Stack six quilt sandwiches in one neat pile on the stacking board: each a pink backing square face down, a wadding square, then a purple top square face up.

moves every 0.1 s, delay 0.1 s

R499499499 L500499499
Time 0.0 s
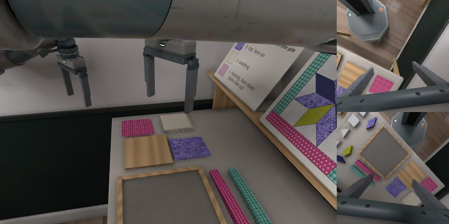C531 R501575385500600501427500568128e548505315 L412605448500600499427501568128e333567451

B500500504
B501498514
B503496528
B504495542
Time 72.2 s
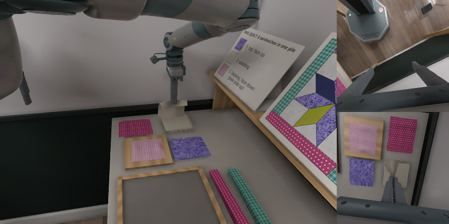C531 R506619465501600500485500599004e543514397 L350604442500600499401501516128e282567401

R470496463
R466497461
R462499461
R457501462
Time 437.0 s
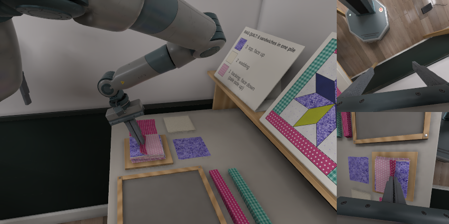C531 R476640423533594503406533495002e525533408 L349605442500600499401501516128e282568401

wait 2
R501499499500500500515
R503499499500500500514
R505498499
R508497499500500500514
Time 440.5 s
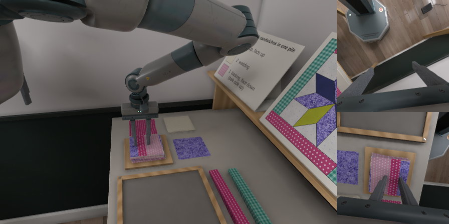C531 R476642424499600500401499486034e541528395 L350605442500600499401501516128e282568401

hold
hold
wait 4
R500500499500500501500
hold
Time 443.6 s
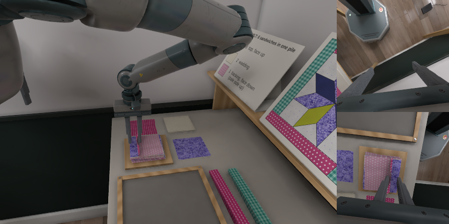C531 R468638422498600500401498486027e538528398 L349605442500600499401501516128e282568401

R482503496
R488504497
hold
hold
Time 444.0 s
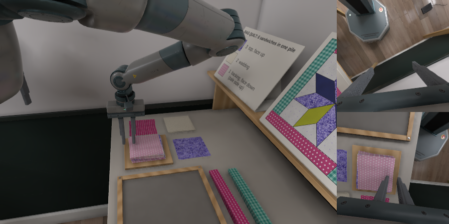C531 R463639422498600500401498486027e535530401 L349605442500600499401501516128e282568401

hold
hold
R504497503500504500508
R508494507500508500518
R513490511501513499500
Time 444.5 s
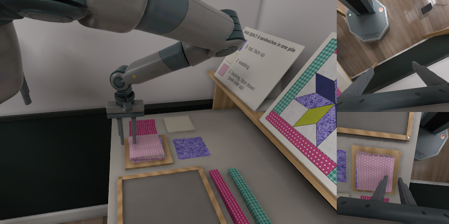C531 R464638423498600500401498489045e536530400 L349605442500600499401501516128e282568401

R515489512501515499508
R517488515501517499500
R519490517500518499500
R521492519500520499500
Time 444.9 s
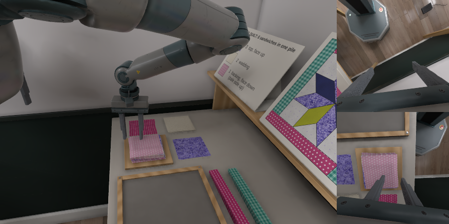C531 R469635427499600501400499506053e539528398 L349605442500600499401501516128e282568401

R522495521500521500500e505493496
R523497522500522500500
R524498523500522500505
R526499524500523500500
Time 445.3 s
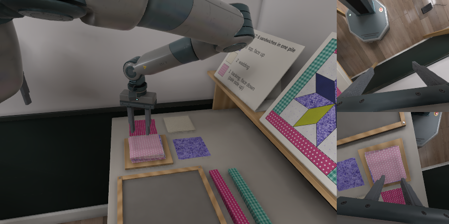C531 R476634434500600501404500529058e540526396 L350605442500600499401501516128e282568401

R528499524501524500497
R528500524501525500500
R528500524501525500500
R529501524500525500500
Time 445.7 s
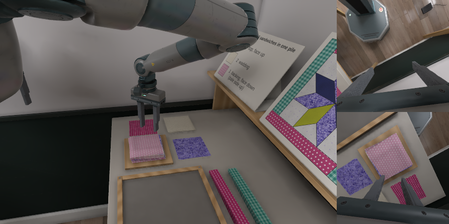C531 R484634442500600501415499553055e542526394 L350605442500600499401501516128e282568401

R530502525500525500500
R530503524500525500500
R530503523501525500500
R530503523501524500500
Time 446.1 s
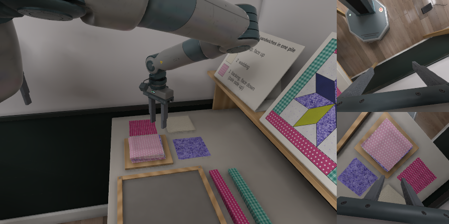C531 R493635450500600501433500574055e543526394 L350605442500600499401501516128e282568401

R530503522501524500500
R530504522500524500500
R531506521500524499500
R532509521500524499500
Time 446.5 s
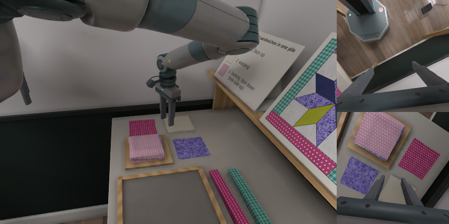C531 R503637457500600500455500589055e542528394 L350604442500600499401501516128e282568401

R533512520501524499500
R531515517501521500500
R527519513501518500500
R518522509501513500500
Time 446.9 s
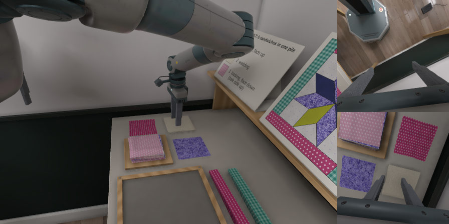C531 R512641464500600500477500597055e540531395 L350605442500600499401501516128e282568401

R511524505
R505518501
hold
hold
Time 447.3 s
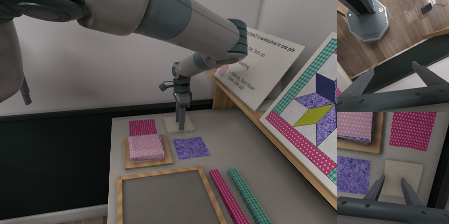C531 R515648465500600501484499599055e538535395 L350605442500600499401501516128e282568401

R500500499
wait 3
R500499500
R501500501
hold
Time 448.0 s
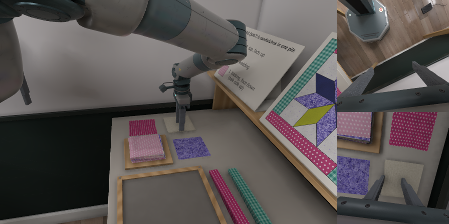C531 R515648465501600501484499599055e537535395 L350605442500600499401501516128e282568401

hold
R500500500
hold
R500500499
R500500499
hold
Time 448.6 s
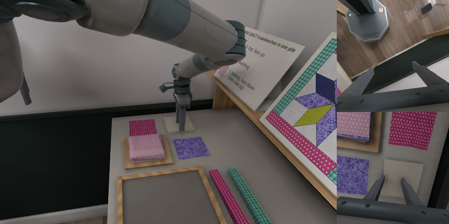C531 R516649466501600501484499599055e537535396 L350605442500600499401501516128e282568401

R499500499
R499500499
hold
R500501500
hold
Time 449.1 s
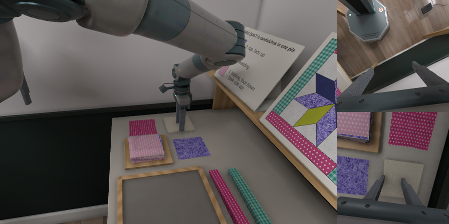C531 R516649466501600501484499599055e537536396 L350605442500600499401501516128e282568401

hold
R500499499
hold
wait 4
R500499499500500500490
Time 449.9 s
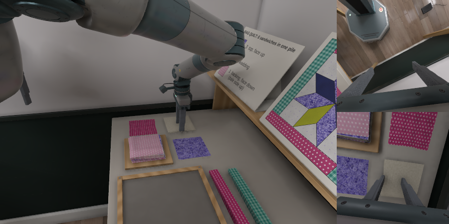C531 R516649466501600501484499599055e537536396 L350605442500600499401501516128e282568401

hold
hold
hold
R500500499500499500493
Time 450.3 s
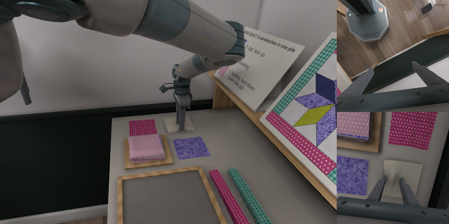C531 R516649466500600501484499599045e537536396 L350605442500600499401501516128e282568401

hold
hold
hold
R500500499500500500490
hold
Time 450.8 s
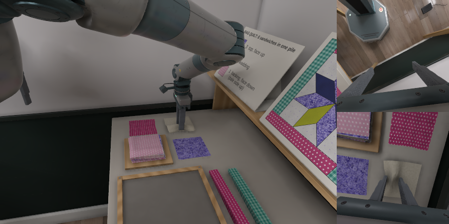C531 R516649466500600501483499599028e537536396 L350605442500600499401501516128e282568401

R500500498
hold
R500500498500500500490
R500500498500500500490
hold
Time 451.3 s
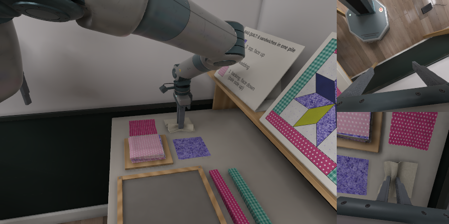C531 R516649466500600501483499599018e537536396 L350605442500600499401501516128e282568401

hold
R500500499500500500491
hold
hold
hold
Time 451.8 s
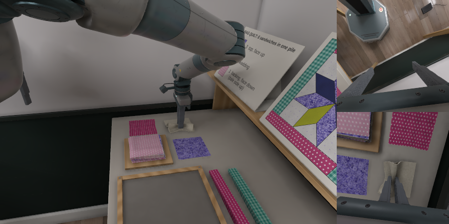C531 R516649466500600501483499599011e537536396 L350605442500600499401501516128e282568401

R499500499500500500495
R499500499500500500495
hold
hold
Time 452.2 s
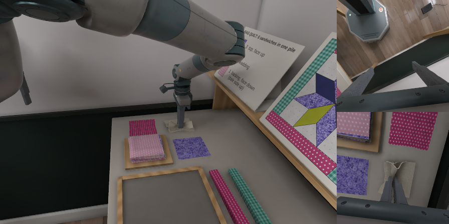C531 R516649466500600501483499599007e537536396 L350605442500600499401501516128e282568401

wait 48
R500489499499500500500
R499478500
R500464502
R499456504
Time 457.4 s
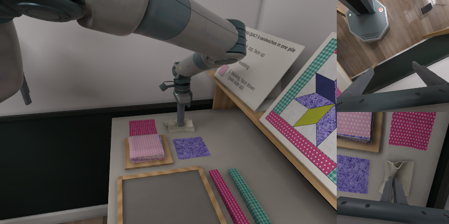C531 R516644466501600500483500599007e538533396 L350605442500600499401501516128e282568401

R499451506
R498449508
R498449509
R497451510
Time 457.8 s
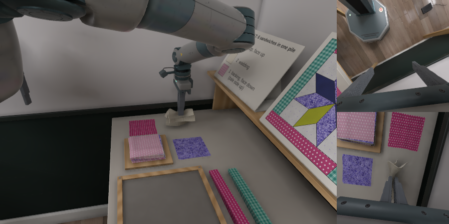C531 R515629468501600501483500599007e542525395 L350604442500600499401501516128e282568401

R497456510
R497462509
R498474506
hold
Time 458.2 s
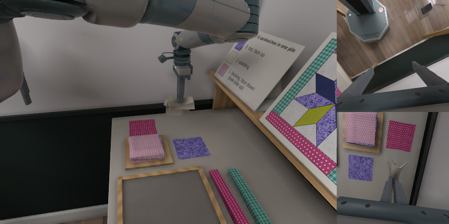C531 R515617472500600500483500599007e543520396 L350605442500600499401501516128e282568401

hold
hold
hold
hold
